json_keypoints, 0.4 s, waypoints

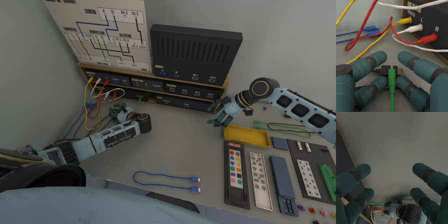R 501 -70 916, -7 50 -87, -99 -13 0, 50, tips 18 -33 131, 19 33 131, -19 33 131, -19 -33 131. L 451 412 837, 30 90 -31, 95 -31 0, 12, tips 19 14 131, 19 -14 131, -19 -14 131, -19 14 131. Base. Head 17 54. Camera 123 21 1422, 55 17 -82, 29 -96 0
{"right": {"points": [508.9, -129.8, 1019.9, 535.5, -65.5, 916.1, 466.0, -74.9, 916.1], "thumb": [18.3, -33.3, 130.9], "index": [18.6, 33.0, 131.1], "middle": [-18.6, 32.9, 131.2], "ring": [-18.6, -32.6, 131.2]}, "left": {"points": [415.1, 304.0, 873.5, 466.2, 407.4, 836.7, 435.4, 417.6, 836.6], "thumb": [18.5, 14.5, 131.4], "index": [18.6, -14.1, 131.5], "middle": [-18.6, -14.3, 130.9], "ring": [-18.6, 14.0, 130.7]}, "base": [0.0, 0.0, 0.000], "head": [0.298, 0.950]}

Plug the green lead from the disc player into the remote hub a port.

{"right": {"points": [509.4, -129.8, 1019.6, 535.4, -64.8, 915.8, 465.1, -75.0, 916.1], "thumb": [18.2, -33.4, 131.1], "index": [18.6, 34.0, 131.1], "middle": [-18.6, 33.7, 131.2], "ring": [-18.6, -32.8, 131.2]}, "left": {"points": [415.6, 303.6, 872.8, 464.9, 407.7, 836.0, 436.5, 416.9, 836.0], "thumb": [18.5, 11.5, 131.3], "index": [18.6, -11.2, 131.4], "middle": [-18.6, -11.9, 131.0], "ring": [-18.6, 12.0, 131.4]}, "base": [0.6, 0.0, 0.000]}
